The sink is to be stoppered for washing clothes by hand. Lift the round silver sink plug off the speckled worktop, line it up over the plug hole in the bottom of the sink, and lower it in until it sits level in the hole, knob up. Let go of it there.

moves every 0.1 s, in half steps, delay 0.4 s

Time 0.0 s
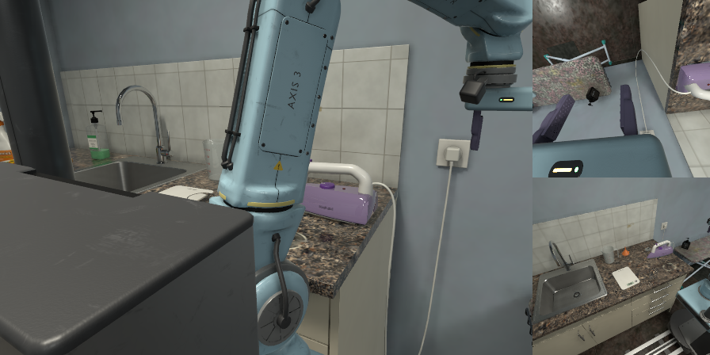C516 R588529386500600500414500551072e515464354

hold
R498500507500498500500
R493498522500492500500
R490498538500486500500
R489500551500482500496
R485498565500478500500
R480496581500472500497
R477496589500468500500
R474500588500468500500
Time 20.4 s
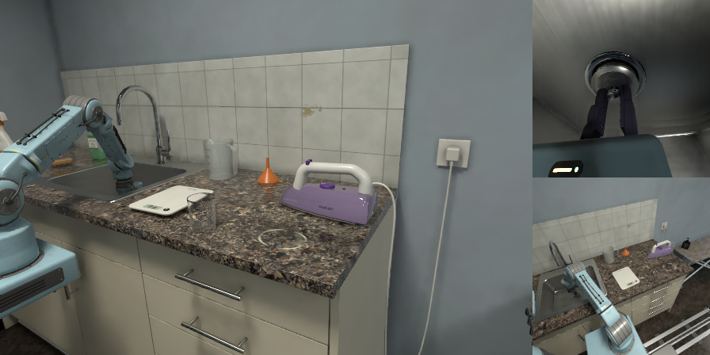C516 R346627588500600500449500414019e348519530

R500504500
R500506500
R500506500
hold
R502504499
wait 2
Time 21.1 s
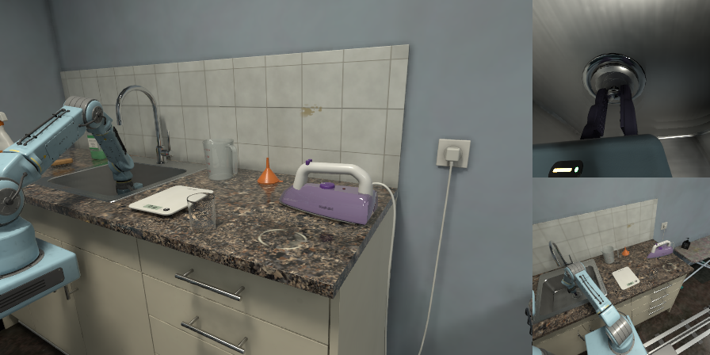C516 R346629587500600500449500414019e348520530

R502504499500500500521
hold
R503502501
hold
R499500498
R497498497
R497488497
R499478496500500500504
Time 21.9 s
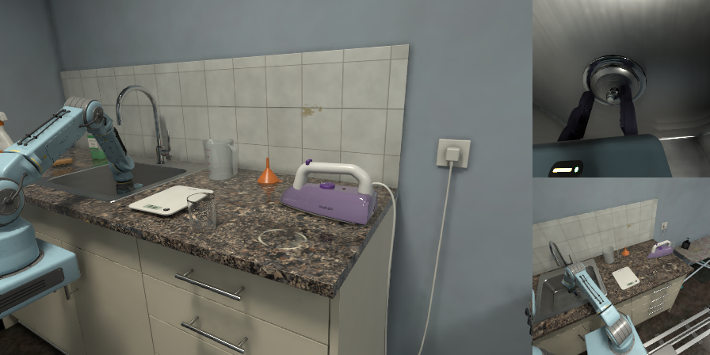C516 R346629587500600500449500414040e349520530

R498466490
R494458479500500500507
R488454462
R487454445500500500505
R486456437
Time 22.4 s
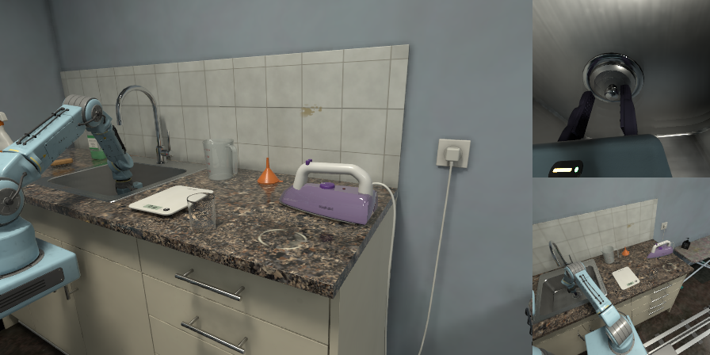C516 R346627587500600500449501414040e348518529

R486460437498500501504
R490456442
R494448447500500500505
R501440455
R506436464498500501504
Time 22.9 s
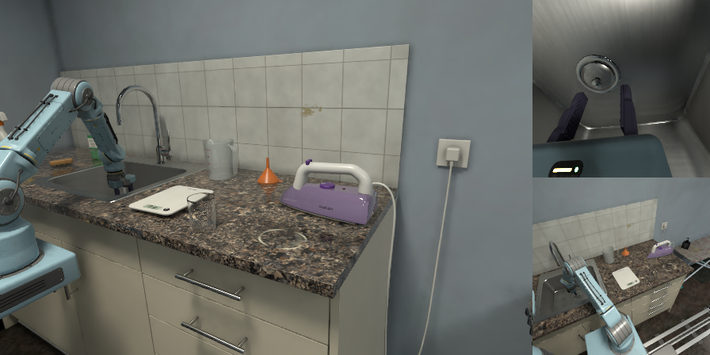C516 R343615575500600501449501414051e347503520

R509430471
R508424476500500500504
R510424481
R512424485498500501504
R512424485e489466453
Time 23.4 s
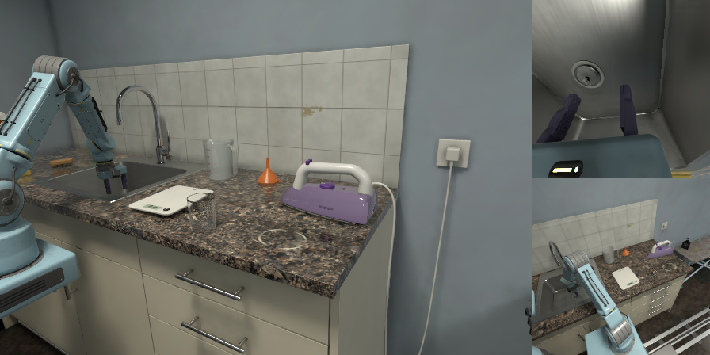C516 R342600562500600501449501414061e346488507

R514422484500500500503
R512434485
R511448490
R509462495
R504472499
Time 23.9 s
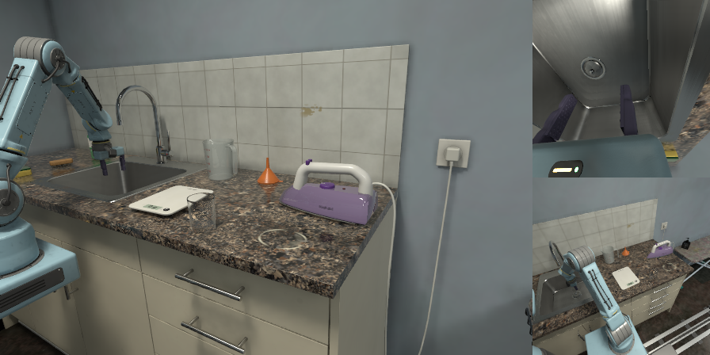C516 R345579557500600500449500414069e345477492

R502486499
hold
hold
hold
hold
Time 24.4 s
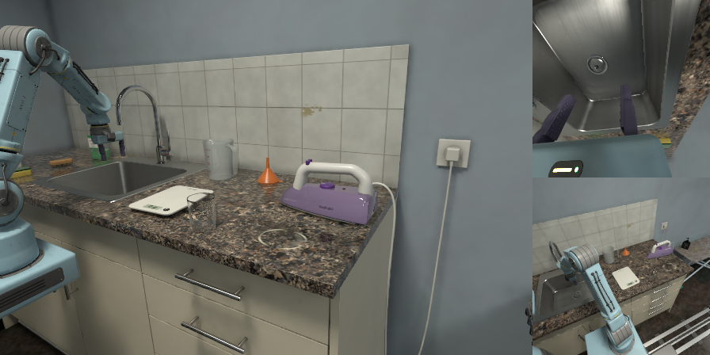C516 R347565554500600501449501414071e344472484

hold
hold
hold
hold
hold
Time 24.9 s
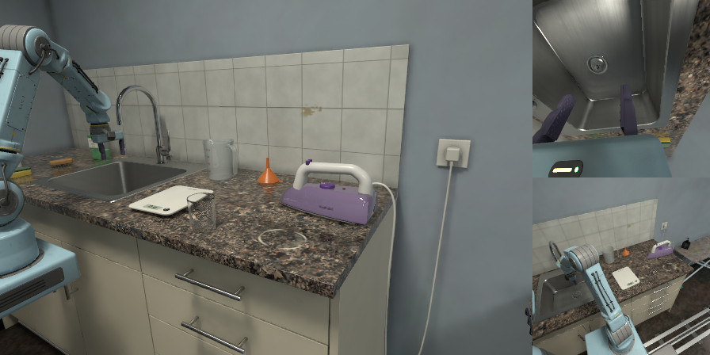C516 R347565554500600501449501414071e344472484

hold
hold
hold
hold
hold
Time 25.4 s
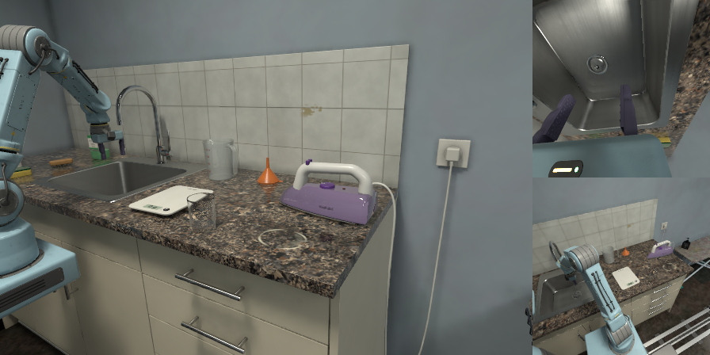C516 R347565554500600501449501414071e344472484

done
